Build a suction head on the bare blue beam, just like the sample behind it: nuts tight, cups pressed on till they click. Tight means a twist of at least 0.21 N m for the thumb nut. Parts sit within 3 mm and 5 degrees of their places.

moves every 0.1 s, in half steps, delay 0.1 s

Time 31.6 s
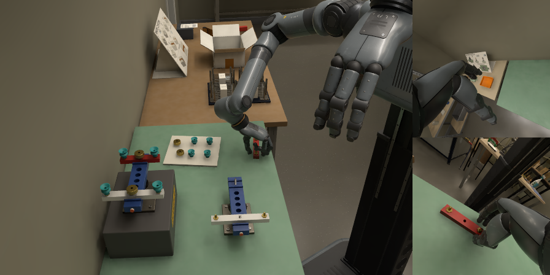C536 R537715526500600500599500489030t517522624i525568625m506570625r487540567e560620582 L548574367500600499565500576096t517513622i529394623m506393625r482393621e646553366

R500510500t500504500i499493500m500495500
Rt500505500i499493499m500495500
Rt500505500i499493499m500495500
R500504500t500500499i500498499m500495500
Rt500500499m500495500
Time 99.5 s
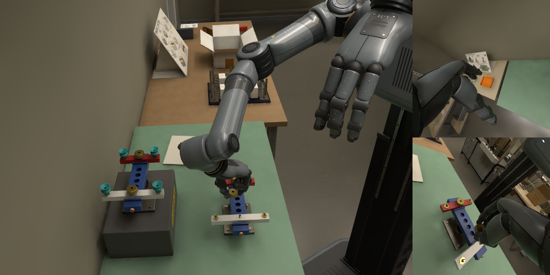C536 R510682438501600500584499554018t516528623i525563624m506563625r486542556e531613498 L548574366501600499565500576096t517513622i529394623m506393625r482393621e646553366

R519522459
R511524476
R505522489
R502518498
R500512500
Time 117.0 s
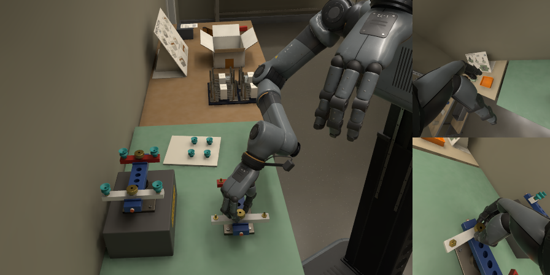C536 R514693430501600500414501448019t517529623i525566624m506564624r486542556e549647533 L548574367501600499565500576096t517513622i529394623m506393625r482393621e646553366

R498498498502608500500
R498498498502590502500
R500498498502548502500
Rt503515496i500495499m500496499
hold
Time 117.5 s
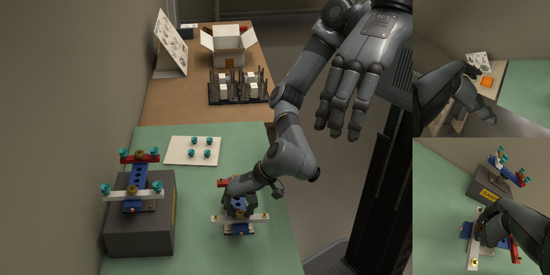C536 R514693429500600500404500526019t516529624i525565624m506564624r486543557e558654512 L548574366500600499565500576096t517513622i529394623m506393625r482393621e646553366

Rt503513496
Rt502508498i500496499m500497499
R500498498t500501500i500499500m500499500
R500498498500492500500t499499500i500501500m500501500
R502498498500480500500t500499500i500502500m500502500
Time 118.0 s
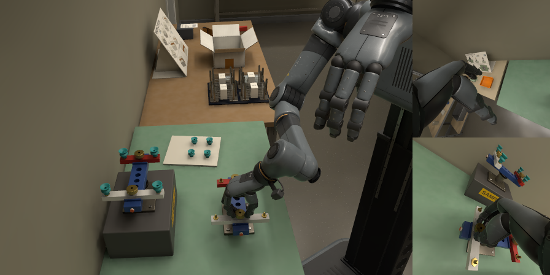C536 R514692429500600500404500527020t516528624i525566625m506565624r486543557e558653511 L548574367500600499565500576096t517513622i529394623m506393625r482393621e646553366

R502500500500460500500t500499500i500502500m500502500
R502500500500430500500t500498500i500503500m500502500e468488570
R502500502498406500500t500496500m500503500
R502500504498398500500t500497500
R502500504498398500500t500497500r500499502e458454582
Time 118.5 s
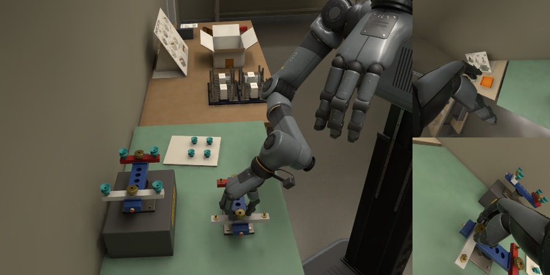C536 R514692429500600501403500476027t516525624i526569625m506568624r486543557e552651525 L548574366500600499565500576096t517513622i529394623m506393625r482393621e646553366

R500500502498398500500i500501500r500499505
R500500502498396498500t501499500r500499505
R500500502498396498500t501500500r500499505
R500500502498400498500r500499505
R498500502498406498500r500499504
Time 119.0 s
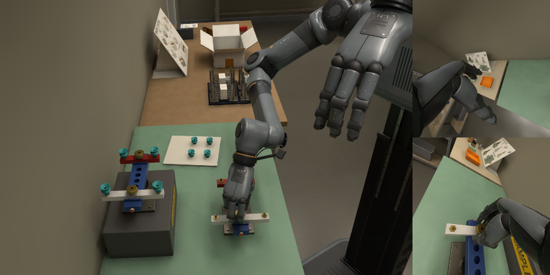C536 R515693430500600501464501407031t517523624i526570625m506570624r487542562e539635540 L548574367500600499565501576096t517513622i529394623m506393625r482393621e646553366

R496500502498412498500r500499503
R496498500500414500500
R498498500500412500500
R500496498500406498500
R500496498500400496500
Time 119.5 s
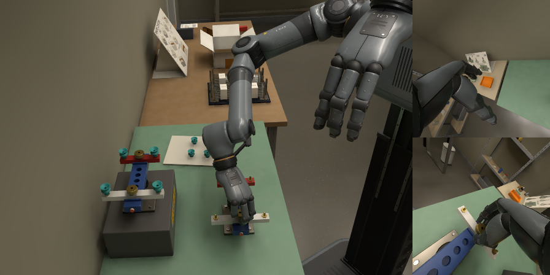C536 R514693430499600501546501411031t517523624i526570625m506570624r487540566e529621531 L548574367500600499565501576096t517513622i529394623m506393625r482393621e646553366

R500498500500398498500
R500500500500398498500
R502500500500396498500
R502498500500396500500
R502498500502396502500
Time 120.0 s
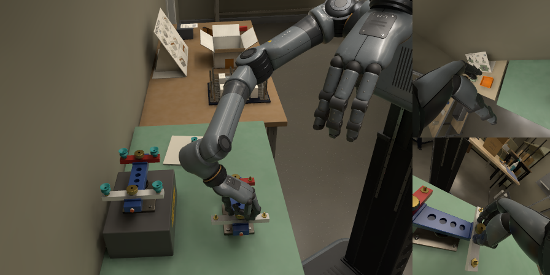C536 R513693430500600499599500485031t517523624i526570625m506570624r487540566e532620502 L548574367501600499565500576096t517513622i529394623m506393625r482393621e646553366

R502500500502396502500
R502498500502424500500
R500496500502464500500
hold
hold
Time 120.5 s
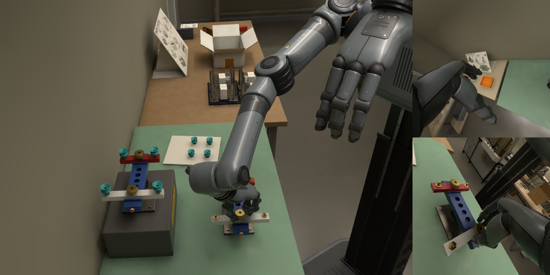C536 R514692430501600500583499555031t517523624i526570625m506570624r487540566e542616481 L548574366500600499565500576096t517513622i529394623m506393625r482393621e646553366

R500500502
hold
Rt500504500i500497500m500497500
R500498500500502502500t500506500i500495500m500495500
hold
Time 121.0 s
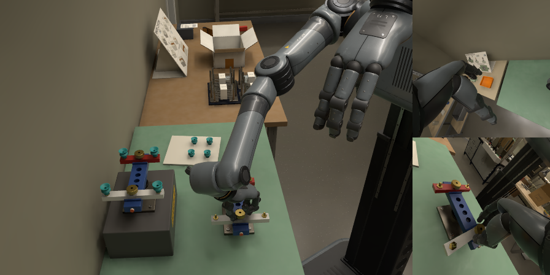C536 R513692430501600500583499556030t517523624i526570625m506570624r487540566e542616481 L548574367501600499565500576096t517513622i529394623m506393625r482393621e646553366

R498498502500502500500t500500499i500495500m500495500
Rt501507498i500498499m500499499
R500500500500504500500t502515496i500495498m500496498r500500497
R502500500500514500500t502518495i500495498m500494497
R502498502500550500500t501515496r500500497e469504542
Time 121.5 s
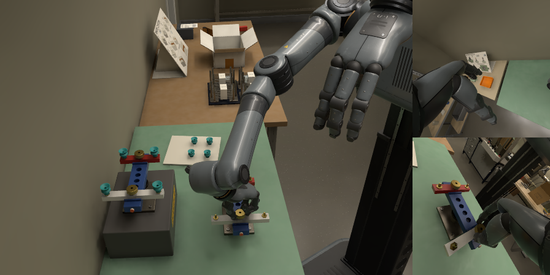C536 R513692430500600500584500554021t517527623i525564624m506565624r487540566e541616481 L548574367501600499565500576096t517513622i529394623m506393625r482393621e646553366

R502498502500588500500t501517495i500494498m500493497r500500497
R502498502500604498500t502519494i499492498m500492497r500500497e451516607
R502498502500606498500t502521493i499491497r500500497
R502498502500606498500r500500497
R504498500500606500500t503519494e481514623
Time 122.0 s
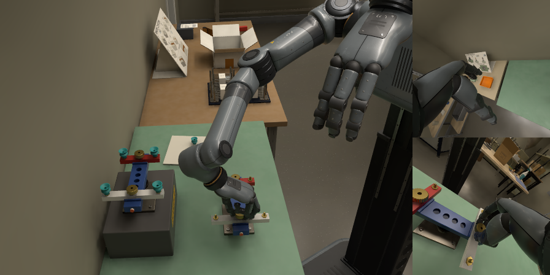C536 R513692430500600500598500482018t516529623i525564624m506565624r487540561e531620503 L548574367501600499566500576096t517513622i529394623m506393625r482393621e646553366

R504498500500606500500r500501498
R502498500500604500500t503518495i499492498r500501498
R502498500500598500500
R502500500498594500500t503517495i499493498m500492497r500501499e515514573
R502500500498590500500t503515495e527536557
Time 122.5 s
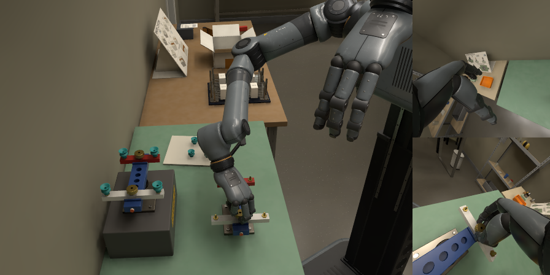C536 R513693430500600502540502408019t516529623i525564624m506565624r487541557e530622532 L548574367501600499565500576096t517513622i529394623m506393625r482393621e646553366

R502498500498586500500t503515496i499493498m500493497r500501499
R502498498500588500500t503514496i500494498
R500498498500596500500
R500498498500602502500
R500498498502606502500
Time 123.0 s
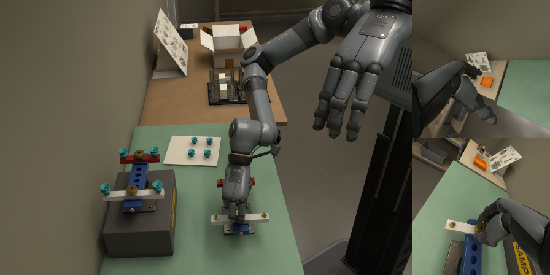C536 R514693430502600500458501409019t516529623i525564624m506565624r486542556e539635541 L548574367501600499565500576096t517513622i529394623m506393625r482393621e646553366

R498498498502608502500
R498498498502608502500
R498498498504608501500t502516495i499493498
R498498498504606501500e538524397
R498498500504590501500
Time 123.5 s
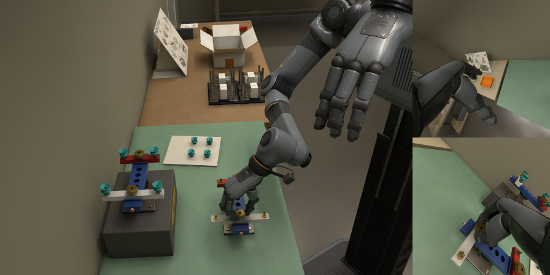C536 R514693429501600499401501486019t517529623i525564624m506565623r486542556e554652523 L548574367501600499565500576096t517513622i529394623m506393625r482393621e646553366

R500498500504550501500
hold
Rt503514496
Rt502510497i500496499m500495498
hold
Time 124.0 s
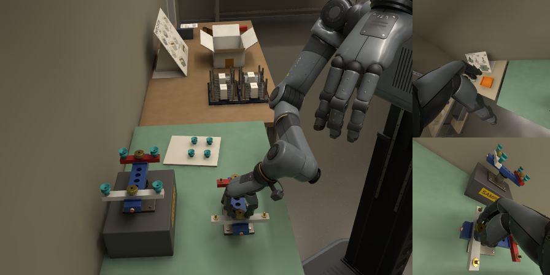C536 R514693429500600500404500528019t516529623i525564624m506565624r486542556e558653511 L548574367501600499565500576096t517513622i529394623m506393625r482393621e646553366

R500498500500500500500t501509498m500496499
R500498500500498500500t501504499i500498499m500498499
R502498500500496500500t501500500i500501500m500501500
R502498500500486500500t500499500
R502498500500472500500t500499500i500502500m500502500
